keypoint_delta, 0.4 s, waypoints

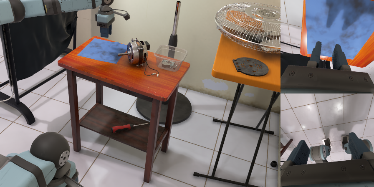R -150 642 424, 0 100 0, -37 0 -93, 94. L -122 652 1359, 1 100 -2, -30 -1 -95, 29. Camera 1312, 4 59 80, 100 -7 0

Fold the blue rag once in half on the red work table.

R500500500 L518523550498501508496500500
